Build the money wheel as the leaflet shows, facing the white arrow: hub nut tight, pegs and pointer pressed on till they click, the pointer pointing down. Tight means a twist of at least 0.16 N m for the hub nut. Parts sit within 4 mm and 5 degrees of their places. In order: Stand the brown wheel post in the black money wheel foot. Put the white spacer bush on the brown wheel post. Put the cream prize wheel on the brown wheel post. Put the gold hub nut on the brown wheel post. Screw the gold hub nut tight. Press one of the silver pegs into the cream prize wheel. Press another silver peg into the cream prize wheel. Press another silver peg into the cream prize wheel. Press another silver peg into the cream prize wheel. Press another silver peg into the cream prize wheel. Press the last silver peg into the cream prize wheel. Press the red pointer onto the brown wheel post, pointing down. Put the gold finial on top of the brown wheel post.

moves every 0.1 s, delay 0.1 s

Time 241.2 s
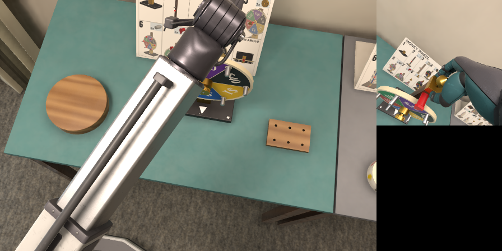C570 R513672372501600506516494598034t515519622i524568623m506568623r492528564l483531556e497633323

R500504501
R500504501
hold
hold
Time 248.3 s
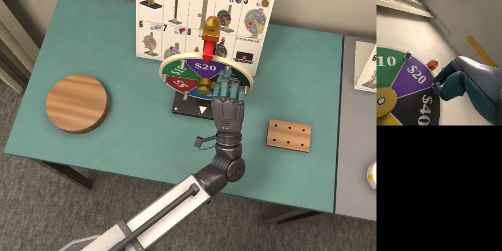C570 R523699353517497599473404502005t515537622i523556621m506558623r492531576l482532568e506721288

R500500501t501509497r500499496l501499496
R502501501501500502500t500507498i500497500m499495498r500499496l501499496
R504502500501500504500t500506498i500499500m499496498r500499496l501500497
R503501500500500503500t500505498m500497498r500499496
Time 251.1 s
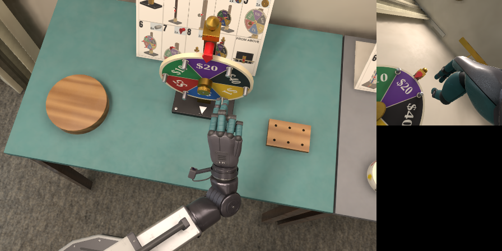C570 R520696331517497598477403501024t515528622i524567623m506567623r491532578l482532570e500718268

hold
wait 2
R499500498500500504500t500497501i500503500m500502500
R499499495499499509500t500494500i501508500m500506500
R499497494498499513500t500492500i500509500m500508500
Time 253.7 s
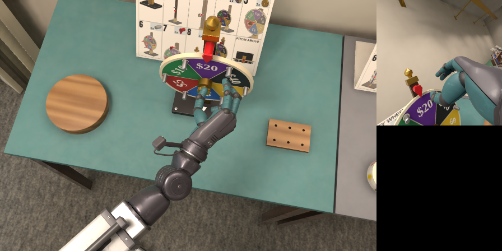C570 R514685339503518598589455506041t515520622i524575623m506575623r491532578l482532570e472692271

R492502512504505516500
R492503513506507515500
R493503514507507515500
R495503515508507513500
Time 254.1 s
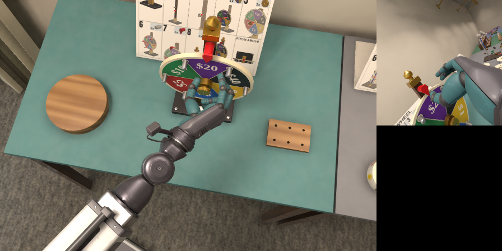C570 R510685344507512599597478496041t515520622i524575623m506575623r491532578l482532570e464689276

R496502515509508511500
R497501512508507509500
R499501509505505507500
R500501505
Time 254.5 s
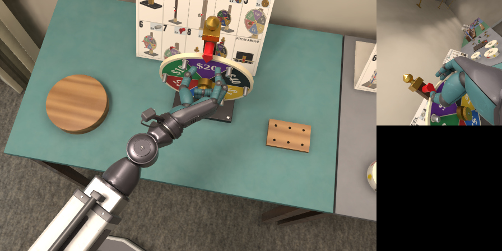C570 R509686349517502599599496484041t515520622i524575623m506575623r491532578l482532570e459690284

R500501502501500501500
hold
hold
hold
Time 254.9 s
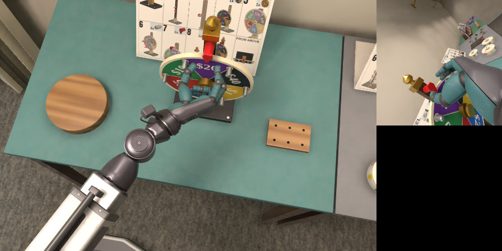C570 R509686350518500598598500482041t515520622i524575623m506575623r491532578l482532570e458690286

R501500508501501501500
R501500515503501502500
R501501517503501502500
R502501515502501502500
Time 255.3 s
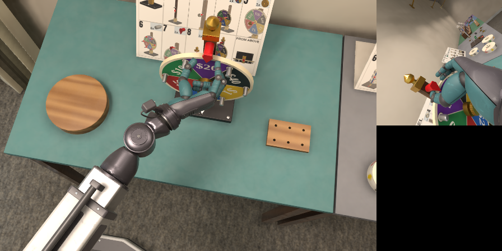C570 R509686354519497598598502481041t515520622i524575623m506575623r491532578l482532570e458690289

R503500513
R503500512t500502500m500497499
R502500511t500505500i500497500m500494499
R502500510
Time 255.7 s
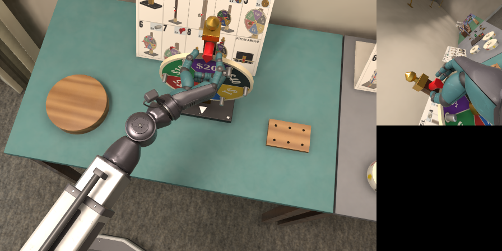C570 R510686360520496598598504480039t515521622i524575623m506574623r491532578l482532570e459690295

R501500506t500504500i500497500m500496500
Rt500504500i500497500m500496500
Rt500504500
Rt500504500i500498500m500496500
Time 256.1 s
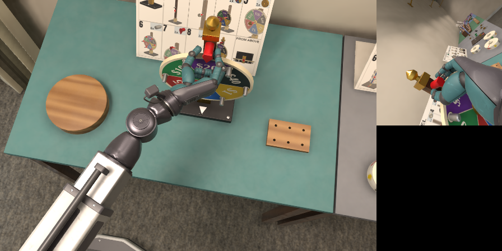C570 R510686362520496598598504480028t515526622i524571623m506568622r491532578l482532570e460690297

Rt500504500i500497500m500496500
Rt500504500m500496500
Rt500504500i500498500m500496500
Rt500504500i500498500m500501500
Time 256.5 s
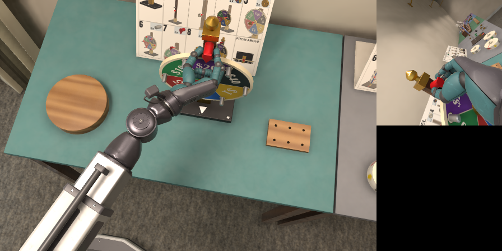C570 R510686362520496598598504480020t515531622i524568623m506564623r491532578l482532570e460690297

Rt500499500i500498500
Ri500498501
Ri500497501
Ri500496500
Ri500493499
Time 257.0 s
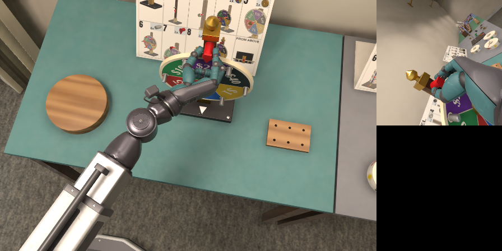C570 R510686362520497598598504480020t515530622i524565623m506565623r491532578l482532570e460690297

Rt500504499i500497500m500499500
Rt501510497i499496499m500496499r500499497l501500498
Rr500499496l502499496
Ri499495499r500499496
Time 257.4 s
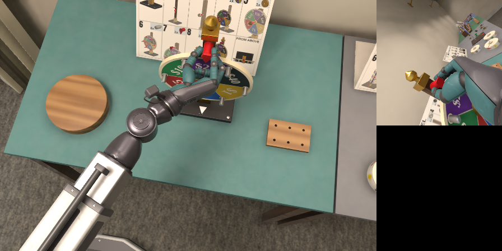C570 R510686362520496598598504480017t515531622i524563623m506564622r491532577l482532569e460690297

Rt501509498i499494499m500497499r500499496l502499496
Rt501511497i499493499m500496499r500499496l501499496
Rt501512496i499492498m500495498r500499496l501499496
Rr500499496l501500496
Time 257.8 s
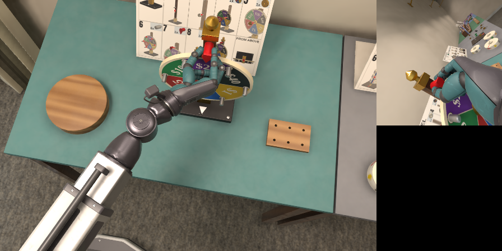C570 R510686362520496598598504480016t515532622i524563623m506563622r492530573l483531564e460690297

Rr500499496l501500497
Rt502512496r500499496l500500497
Rt502511497i499494499m500497499
Rt501505498i499497499m500498499r500500499l500501500
R500500500t499500500i500499500m500500499r500501502l500500502
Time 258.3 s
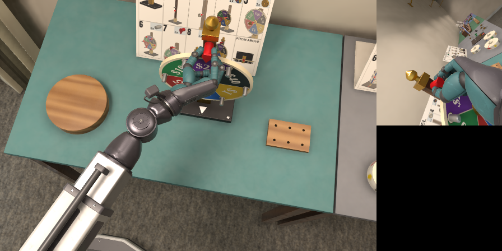C570 R510686362520497598598504480015t515532622i524563623m506563622r492529568l483530558e460690297

Rt500499500i500500499m500501500
Ri500502500
Rt500499500i500501500m500501501
Rt500498500i500502500m500502500
Rt500494500i500505500m500506500r500500501l500500502
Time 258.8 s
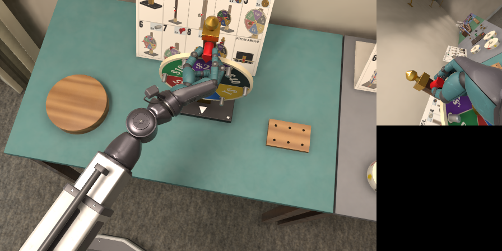C570 R510686362520497598598504480019t515530622i524565623m506564622r492530570l483530560e460690297

R500501499t500491500i500509500m500509500r500501503l500500504
R498501491t500492500i500508500m500508500r500500505l500501507
R496501483r500500505
R494501476i499502500m500502500r499501503l500501505
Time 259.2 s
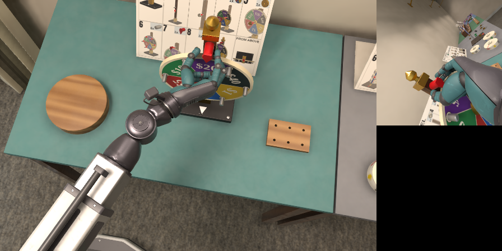C570 R510686360520497598598504480035t514522622i524573623m507573623r492530573l483530564e459690295

R494501473r499501502l499502504
R496500477r500501502l500501502
R498500483l500501502
R500500492
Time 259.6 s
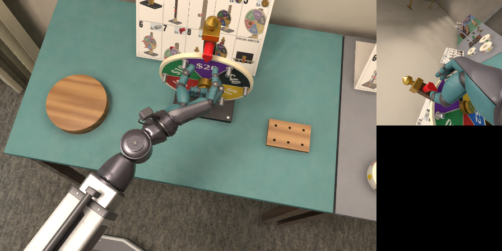C570 R507686348520496598598504480039t514520622i523574623m507575623r491531578l482532569e456690283

hold
hold
Rl500500501
R500500501
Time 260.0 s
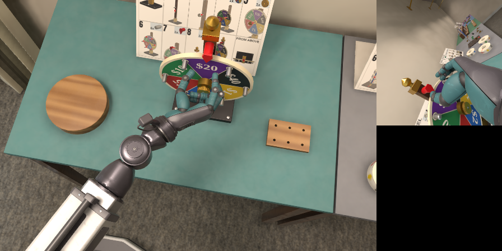C570 R507686346520496598598504480039t514520622i523574623m507575623r492531578l482532570e456690283

hold
hold
hold
hold
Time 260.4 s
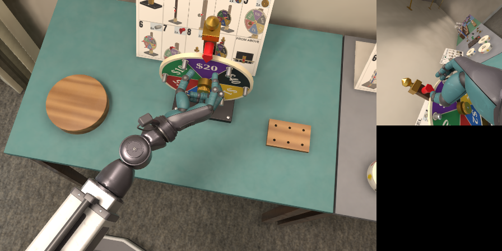C570 R507686346520496598598504480039t514520622i523574623m507575623r492531578l482532570e456690283

hold
hold
hold
hold
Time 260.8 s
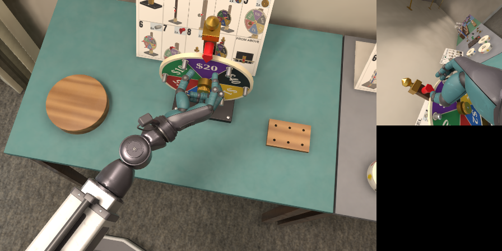C570 R507686346520496598598504480039t514520622i523574623m507575623r492531578l482532570e456690283

done
